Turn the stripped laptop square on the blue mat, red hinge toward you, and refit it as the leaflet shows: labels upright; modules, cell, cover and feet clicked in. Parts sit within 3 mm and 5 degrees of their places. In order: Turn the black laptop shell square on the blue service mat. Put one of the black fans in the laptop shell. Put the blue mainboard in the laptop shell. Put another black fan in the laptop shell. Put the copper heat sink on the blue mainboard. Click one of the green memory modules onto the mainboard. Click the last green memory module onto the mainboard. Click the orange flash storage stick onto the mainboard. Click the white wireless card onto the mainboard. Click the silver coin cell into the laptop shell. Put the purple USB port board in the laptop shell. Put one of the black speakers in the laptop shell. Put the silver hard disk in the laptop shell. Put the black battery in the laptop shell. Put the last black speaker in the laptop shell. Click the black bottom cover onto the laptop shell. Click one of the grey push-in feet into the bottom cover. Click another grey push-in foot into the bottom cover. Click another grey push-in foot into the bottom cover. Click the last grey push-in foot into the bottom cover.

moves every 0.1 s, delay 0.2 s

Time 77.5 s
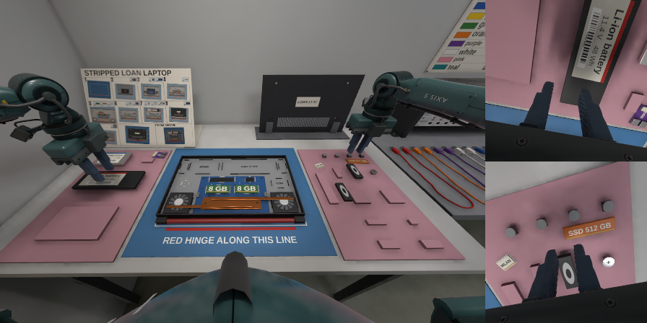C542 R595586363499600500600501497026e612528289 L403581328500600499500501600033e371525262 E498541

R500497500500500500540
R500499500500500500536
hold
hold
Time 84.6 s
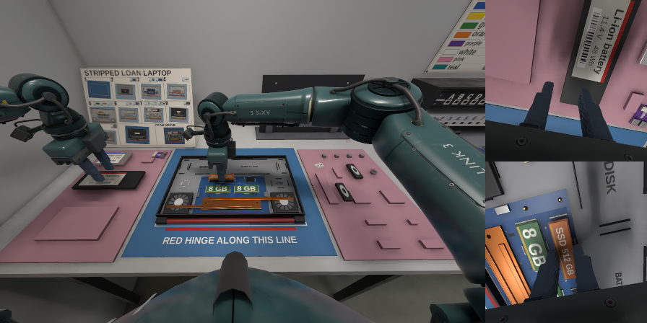C542 R482593339498600499500501600019e553528314 L403581328500600499500501600033e371525261 E498541

R501502501
R500503501
R500505501
R500507500
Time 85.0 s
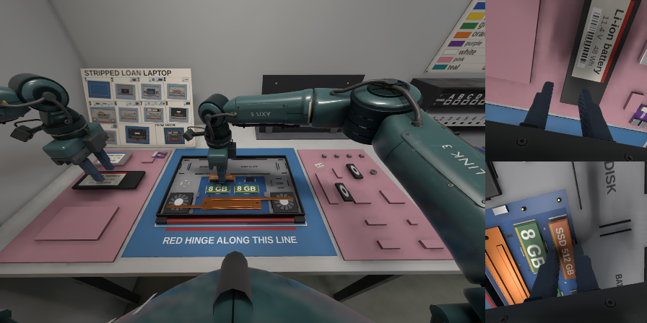C542 R482594339498600499500501600019e553528314 L403581328500600499500501600033e371525262 E498541

R500507500501500500500
R500506500
R500507501
R500509501
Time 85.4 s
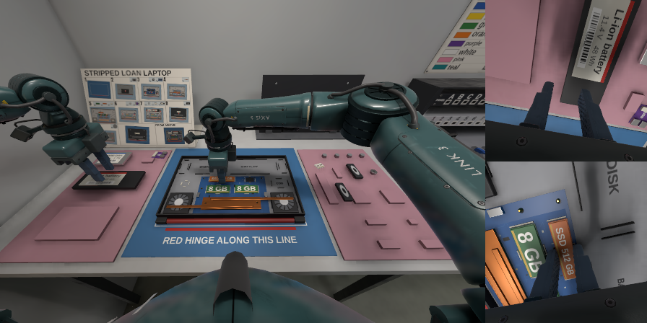C541 R482596339498600500500500600019e553530314 L403581328500600499500501600033e371525262 E498541

R500511501
R501513501
hold
R500513501
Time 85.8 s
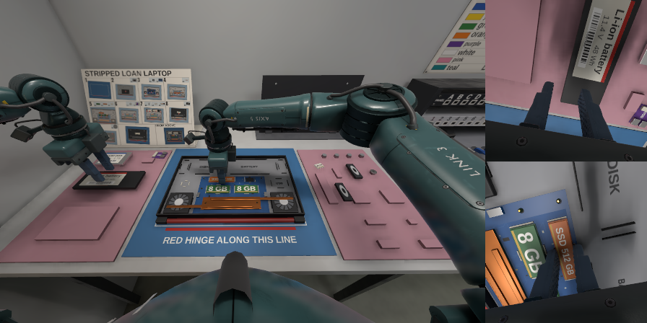C541 R482596340498600500500500600019e553530314 L403581329500600499500501600033e371525262 E498541

hold
hold
R501507501
R501501501500500500510
R501500501500500500505
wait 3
